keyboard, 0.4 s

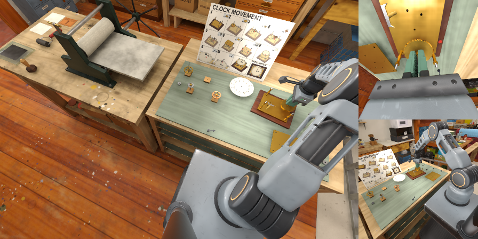R 537 632 400, -1 100 -1, 41 1 91, 5. Base. Camera 729, 0 90 44, 100 0 0

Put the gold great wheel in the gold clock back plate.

> f6 k1 x5
